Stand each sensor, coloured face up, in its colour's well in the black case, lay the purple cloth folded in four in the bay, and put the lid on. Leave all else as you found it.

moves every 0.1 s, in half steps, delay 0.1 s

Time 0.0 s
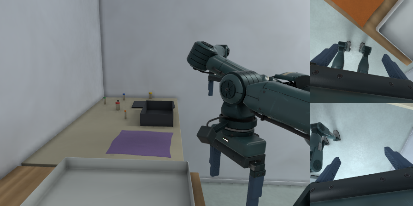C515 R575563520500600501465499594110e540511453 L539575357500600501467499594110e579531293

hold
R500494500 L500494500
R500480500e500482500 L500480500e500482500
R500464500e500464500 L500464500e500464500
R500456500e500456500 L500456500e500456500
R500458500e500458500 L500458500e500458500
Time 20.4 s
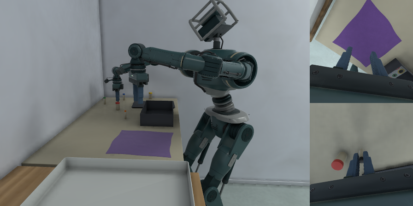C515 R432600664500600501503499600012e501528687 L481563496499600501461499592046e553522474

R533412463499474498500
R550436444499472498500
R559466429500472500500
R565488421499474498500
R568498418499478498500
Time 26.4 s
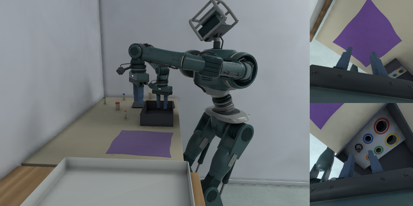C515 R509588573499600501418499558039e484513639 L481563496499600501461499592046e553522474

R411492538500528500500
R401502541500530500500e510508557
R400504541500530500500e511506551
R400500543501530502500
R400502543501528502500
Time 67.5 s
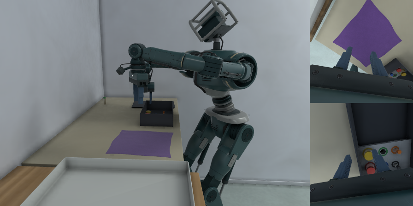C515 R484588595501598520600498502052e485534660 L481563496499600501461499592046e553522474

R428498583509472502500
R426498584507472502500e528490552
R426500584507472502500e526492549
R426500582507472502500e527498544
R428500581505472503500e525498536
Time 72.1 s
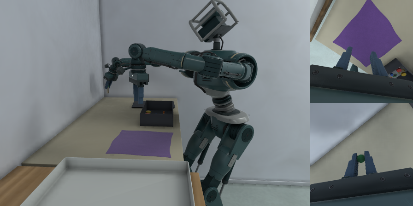C515 R412581677462590522548499588017e504532690 L481563496499600501461499592046e553522474

R574502425499502498500
R574502425499504498500
R574502425
R577500426498502499500
R579500427
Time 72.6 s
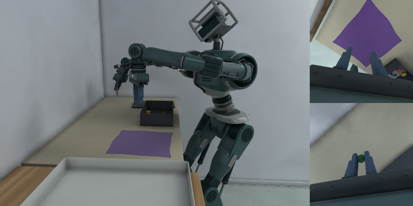C515 R433581657462589524551499586017e510533695 L481563496499600501461499592046e553522474

R578502423499504498500e488492489
R575502420e477492479
R575502420499502498500e471494473
R577502422499502498500e469494471
R575500422499504498500
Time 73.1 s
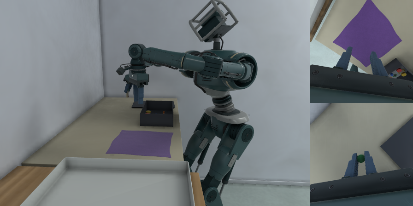C515 R454580636463590524553499585017e506531692 L481563496499600501461499592046e553522474

R573500423
R576502424499502498500
R577502426499502498500
R576502424499502498500e450486421
R575502422499502498500e452468406
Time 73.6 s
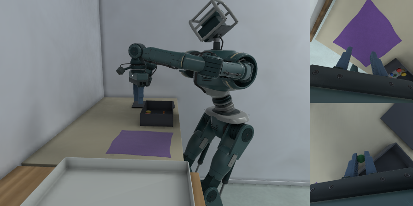C515 R475580616464590525555499583017e494530678 L481563496499600501461499592046e553522474

R575502422500504500500e457450394
R572504425e469438386
R573508427499502498500e480438381
R568516433499504498500e488464385
R549542453
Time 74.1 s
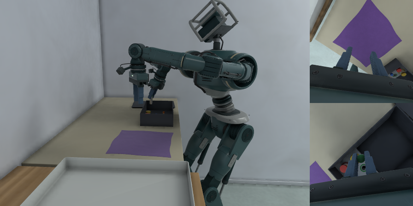C515 R494581597464590526557499582017e484517648 L481563496499600501461499592046e553522474

R528564473
R511564488
R505550496
R502526499
hold
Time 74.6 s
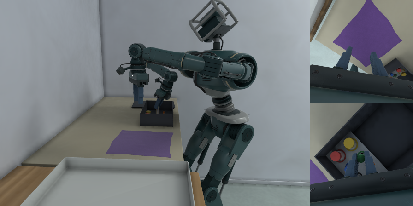C515 R504595588465590527558499581017e482523633 L481563496499600501461499592046e553522474

hold
hold
R497500497
R493502496
R494506495
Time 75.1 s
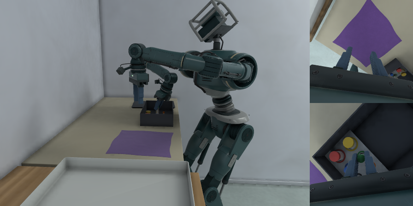C515 R503596587465590526558499581017e482524632 L481563496499600501461499592046e553522474

R498510499
R500512500
R502512501
R502510499
R500508500
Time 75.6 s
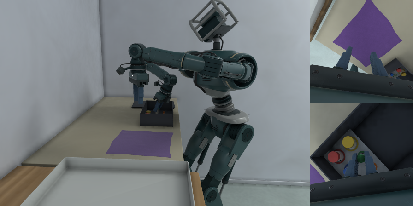C515 R503599587465590526558499581017e482525632 L481563496499600501461499592046e553522474

R498510501
R500510500
R500510500
R499512498
R499512498
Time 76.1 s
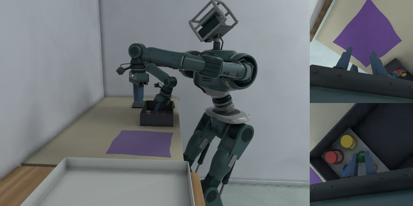C515 R503602587465590526558499581017e482527631 L481563496499600501461499592046e553522474

R500510500
R500510500
R500512500
R500512500
R500512500
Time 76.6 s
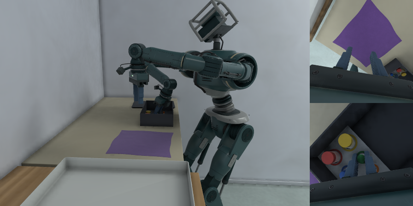C515 R503605587465590526558499581017e482529631 L481563496499600501461499592046e553522474

R500500500
hold
hold
hold
hold
hold
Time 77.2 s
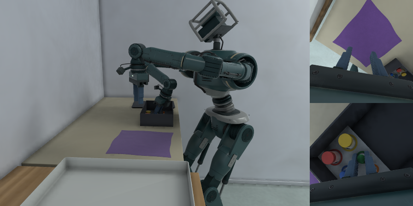C515 R502605587465590526558499581017e482529631 L481563496499600501461499592046e553522474

R500500500500500500514 L500502500500482500500
R500496500500500500510 L502504499500462500500
R502478499 L504508499500446500500
R502456499 L504510499500436500500
R496434493 L504508499500432500500
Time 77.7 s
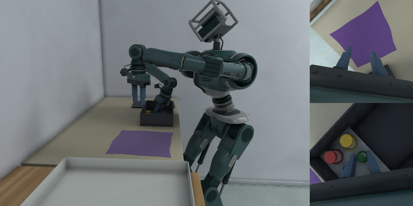C515 R503601587465590526558499581027e482528631 L481564495499600501433499575046e553523474

R489424482499504498519 L504508499500430500500
R483436457493524490500 L504510499500430500500
R476454432485546484500 L504510499500430500500
R472470417480554483500 L503510497500430500500
R470480409479554483500 L503510497500430500500
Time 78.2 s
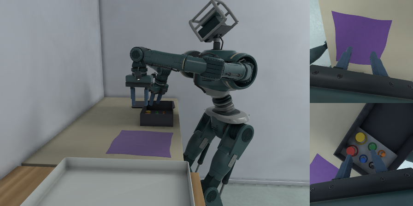C515 R499586578476593526572499570046e483520631 L482566494499600500403499524046e554524473

R469482405477554486500 L504510499500430500500
R469484405476554488500 L504510499500430500500
R472484408475552493500 L504508499500430500500
R474482416476548496500 L504508499500430500500
R477486434480536497500 L504508501501430502500
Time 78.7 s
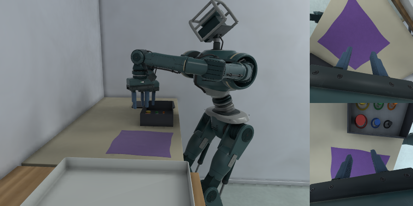C515 R491580552499599511597498525046e483523621 L483569493499600499409499458046e555525472

R480492454485524500500 L504508499501430502500
R490496478492514500500 L504508499500430500500e505498496
L504510499502430499500e505494496
R500500500 L504508499500430500500
R500502500 L504508499500430500500
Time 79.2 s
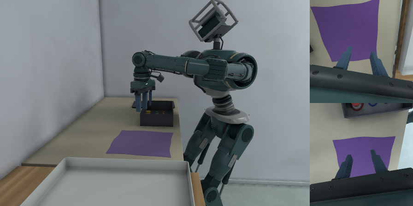C515 R487578542502600500600498504046e484524617 L485571492499600499462499408046e557525471

L504510499500430500500
L504510499500430500500
L504510499500430500500
L502510499500430500500
L502508499500432500500
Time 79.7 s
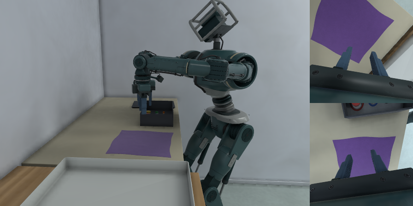C515 R487578541502600500600498505046e484524617 L487574492500600499528499404046e558525470

L504508499500430500500
L505508496500430500500
L503508497500430500500
L504508499500430500500
L504510501500430500500
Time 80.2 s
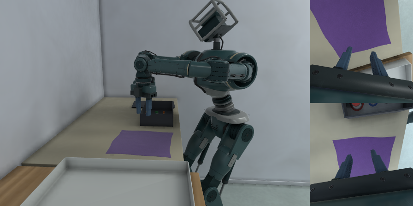C515 R487578541502600500600498505046e484524617 L488576492501600499582499442046e558526469

L504510499500432500500
L502508499500434500500
L502508499500446500500
L504506499500460500500
L502502499500478500500e504492499
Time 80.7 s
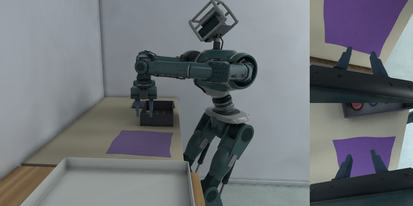C515 R487578542502600500600498505046e484524617 L489579493501600500600499497046e559527468

hold
hold
L500500500
hold
B500504497
B501510491
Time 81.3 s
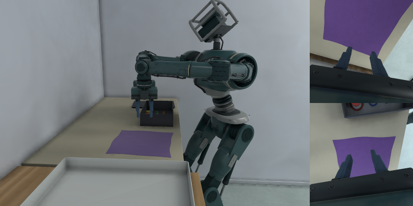C515 R487578541502600500600498505046e484524617 L489579493501600500600499503046e559526468

B501517485
B501523481
B502529477
B502531474
B502532472
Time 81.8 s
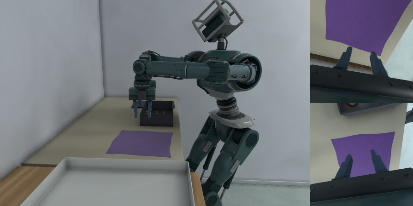C515 R488578538502600500600498498046e490524614 L487579489501600500600499496046e556526461

B503532472
B503530474
B502526478
B501521483
B500514488
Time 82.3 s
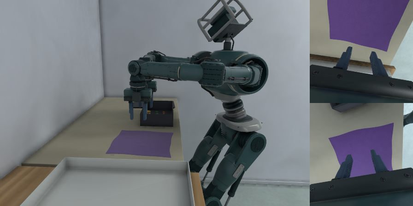C515 R488578533502600500599498489046e498524608 L483579484501600500599499487046e548526449

B500507493
hold
hold
hold
hold
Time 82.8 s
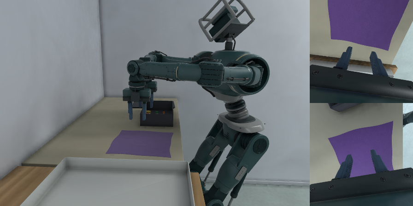C515 R489578532502600500599498486046e500524606 L482579484501600500599499484046e547526447

hold
R500520500 L500522500
R498546501 L500546500
R499570502 L502568499
R500586506500498500500 L502584501
R502588506 L502590501500498500500
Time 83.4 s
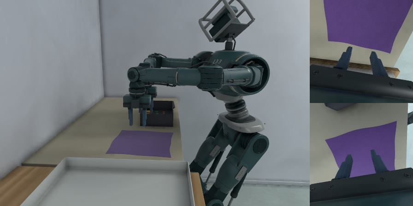C515 R488585532502600500599498486046e499529606 L482586484501600500599499484046e547530446

R503584503 L501588504
R500572500 L499572502
R498562499 L500560500
R500550500 L499548498
R502540499 L498540499
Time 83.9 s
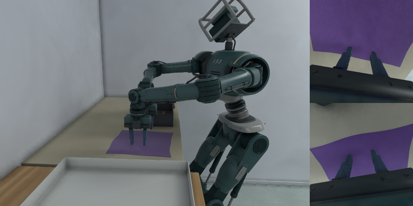C515 R489607533502600500599498487046e500540606 L483608484501600500599499485046e546540448

R500522500 L498524501
R500508500
R500500500
hold
hold
R500502500 L500502500
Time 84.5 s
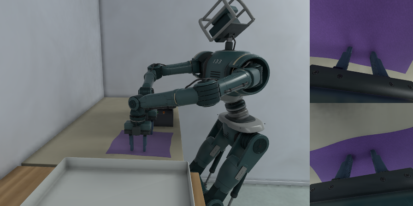C515 R489614533502600500599498487046e500543605 L483615484501600500599499485046e545543449

R500506500 L500506500
R499508498 L499508498
R499510498500500500494 L499508498502500499495
R500510500 L500510500
R501508502500500500490 L500510500500500500493
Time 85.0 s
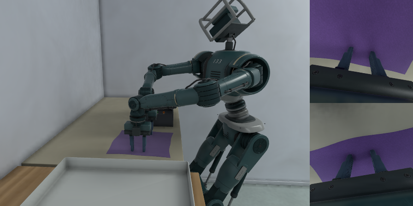C515 R489615533501600500599499487044e500543605 L482616484501600500599499485041e545543449

hold
R500510500502500499494 L499510498500500500494
R500508500
R501508502500500500494 L500508500500500500494
R500508500
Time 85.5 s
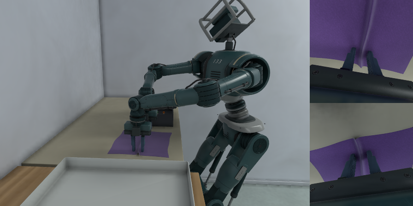C515 R489615533501600500599499487024e500543605 L482616484501600500599499485024e545543449

R498508501500500500494 L501508498500500500493
L502508499
R499508502502500499494 L500508500500500500494
hold
R500508500500500500496 L499510498500500500497
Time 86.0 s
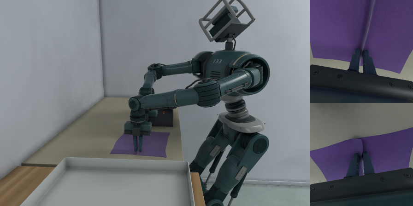C515 R489615533501600500599499487011e500543605 L483616484500600500599500485010e545543449

hold
R501510502 L500508500
hold
R500508500 L499508498499500498495
hold
L501510498500500500500
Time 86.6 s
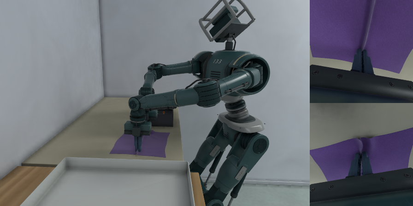C515 R489614533501600500599499487006e500543605 L482616484501600500599499485002e545543449

hold
hold
R498488501 L499488498
R494464502 L495466497
R490442501500500500495 L492442500
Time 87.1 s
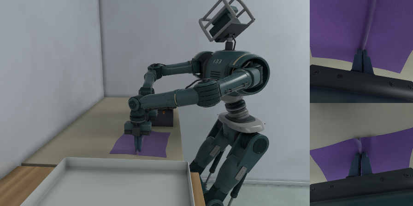C515 R489614533501600500599499487005e500543605 L483615484501600500599499485002e545543448

R490432503 L490432501
R487430504 L486432502499500498500
R482434503501500498500 L482434503
R480434502 L480434504
R478434502 L480436502
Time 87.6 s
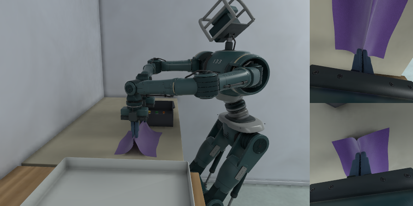C515 R485596533502600500599498487002e499534607 L479597484501600500599499485002e544535449

R474434503 L477436500
R473438501 L474438503
R475448501 L476446503
R480462502 L480460504
R488480501 L488478503
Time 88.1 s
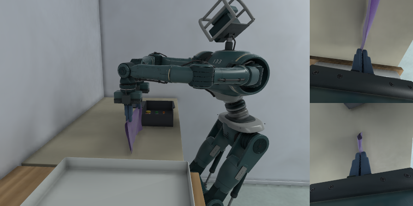C515 R478579534502600500599498487002e500526606 L473580485501600500599499485002e540528455

L496494501
hold
hold
hold
hold
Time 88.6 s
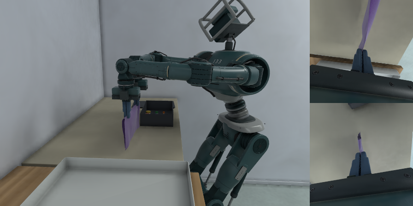C515 R477576534502600500599498487002e500524605 L471577485501600500599499485002e539527456

hold
hold
hold
hold
hold
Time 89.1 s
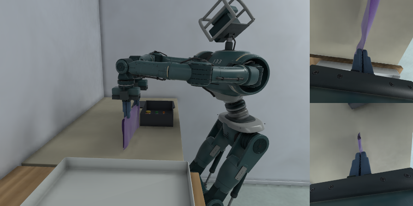C515 R477576534502600500599498487002e500525605 L471577485501600500599499485002e539527456

hold
hold
hold
hold
hold
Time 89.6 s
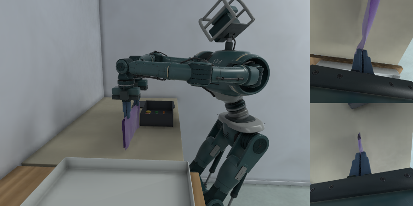C515 R477576534502600500599498487002e500525605 L471577485501600500599499485002e539527456

hold
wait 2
R500502500 L502502499
R508518500 L508518500
R518538499 L516536499
R523546500499500502500 L523546500
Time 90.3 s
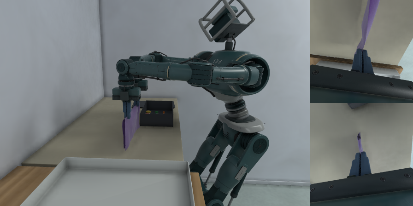C515 R478578534502600500599498487002e500525605 L472579485501600500599499485002e540527455

R527548499 L527548499
R532548497 L532548497
R538548495 L536548494
R542546494 L541546492
R546544495 L543542492
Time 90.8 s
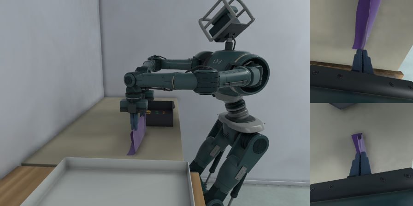C515 R486591533501600500599499487002e499531607 L480592484501600500599499485002e545533448

R550542494 L548542493
R550540492 L550542494
R548542494 L548544493
R544542496 L546542493e527510478
R544544494 L546542495e529506477
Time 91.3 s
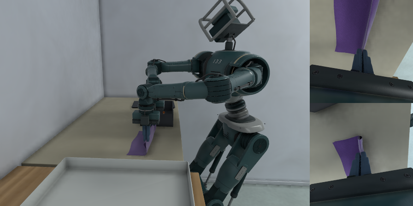C515 R499603532501600500599499487002e499537606 L493604482501600500599499485002e553538440

R543542492 L546540495
R541538492 L543536496
R534530494500500500522 L535528498500500500522
R518518499 L518516499
hold
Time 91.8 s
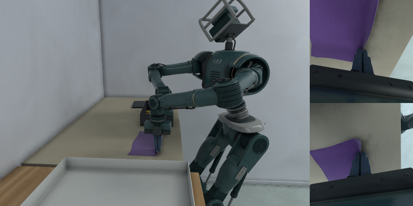C515 R510614530501600500599499487006e500543603 L505614481501600500599499485004e560541435

R500500500
L500500500
hold
R500496500 L500496500
R498478499 L502480499
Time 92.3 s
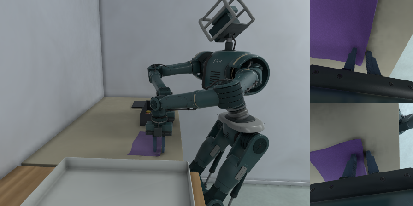C515 R511614530501600500599499487024e500544602 L505615481501600500599499485024e560541435

R495456497500502500540e498472499 L501460498
R493442490500516500540e498462492 L498436492
R487438483500532500540 L494420485500500500522
R483448476500548500534 L485420469
R480462473500560500500 L475430451
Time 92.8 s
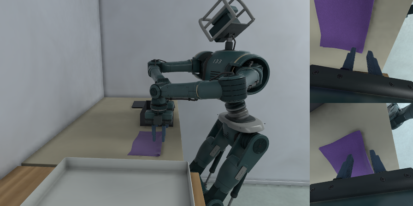C515 R509601527501600499595499470046e500536601 L505599478501600500599499485033e562536433

R477468469500566500500 L471440435
R474470468500568500500 L470444425
R476470467500568500500 L472448423
R474468468500568500500 L470446425
R474468468500568500500 L469450430
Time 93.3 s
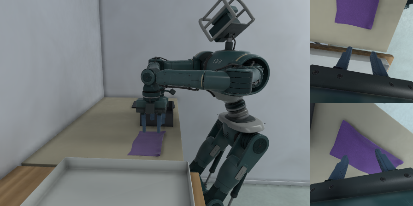C515 R502592518501600499558499419067e501533594 L497583459501600500599499485046e565530432

R475470465500566500500 L471458435
R475472465500566500500 L477468448
R476474467500564500500 L483476463
R480478474501552502500 L490486480
R486484481501536502500
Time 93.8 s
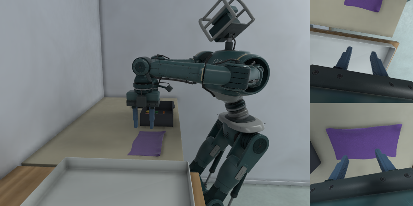C515 R496584510501600499505499400067e504529585 L491574446501600500599499485046e563526433

R495490489498520501500 L500500500
R499496496
hold
hold
R498520499
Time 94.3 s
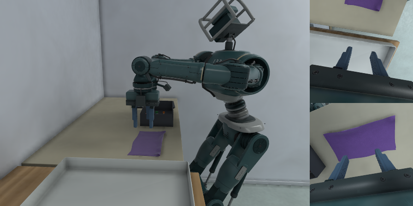C515 R494582507500600498487498401067e505528582 L490573445501600500599499485046e563526433

R496542499500498500500
R496564501502496499500
R496576501
R496578499500496500500
R494574500
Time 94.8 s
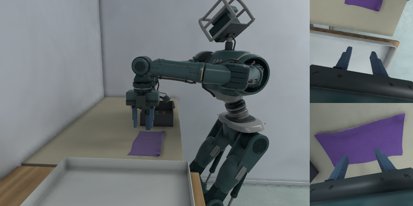C515 R493597507500600499489499401067e505534581 L490573445501600500599499485046e563526433

R498564501
R500552500
R500544500
R500536500
R498518501
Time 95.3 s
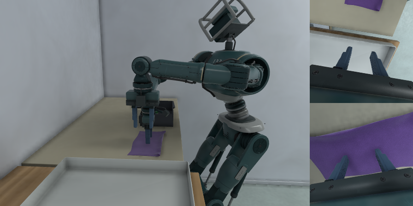C515 R492613507500600499490499401067e506543580 L490573445501600500599499485046e563526433

R500506500500498500500
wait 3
R500502500
R500506500
R500508500
R498510501500500500492
R500508500
